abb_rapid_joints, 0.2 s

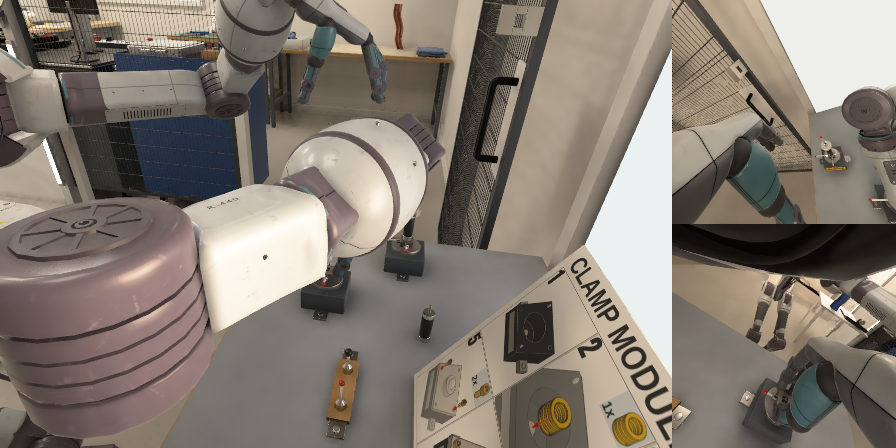R joints -49 141 83 85 130 -98 -107, 710 -159 75, 0 0 -100, -90 43 0, 21, tips 21 36 154, 31 77 155, 6 78 154. L joints 121 21 -48 100 52 -115 56, 774 14 334, 0 0 -100, -100 0 0, 119, tips 21 14 152, 30 -130 154, 6 -130 154. Torso joints 283. Base. Camera 582 -694 496, 22 83 -52, 97 -24 3
T_ROB_R: MoveAbsJ [-48.7,141.2,82.8,85.3,129.8,-98.0,-106.6], vmax, fine, tool0;
T_ROB_R: g_MoveTo 21.0;
T_ROB_R: Set_thumb [21.2,36.0,153.5];
T_ROB_R: Set_index [30.9,76.5,154.6];
T_ROB_R: Set_middle [5.7,78.4,154.4];
T_ROB_L: MoveAbsJ [120.6,20.9,-48.2,100.3,51.6,-114.9,55.7], vmax, fine, tool0;
T_ROB_L: g_MoveTo 119.0;
T_ROB_L: Set_thumb [21.4,13.5,151.9];
T_ROB_L: Set_index [29.9,-129.6,153.6];
T_ROB_L: Set_middle [5.8,-130.1,154.5];
Set_torso [283.1];
Set_base [0.0,0.0,0.0];

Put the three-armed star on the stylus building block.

T_ROB_R: MoveAbsJ [-48.9,141.2,82.7,85.3,129.7,-97.8,-106.8], vmax, fine, tool0;
T_ROB_R: g_MoveTo 6.2;
T_ROB_R: Set_thumb [22.4,50.2,150.1];
T_ROB_R: Set_index [29.7,67.5,151.8];
T_ROB_R: Set_middle [5.9,73.7,152.7];
Set_base [0.0,0.2,0.0];
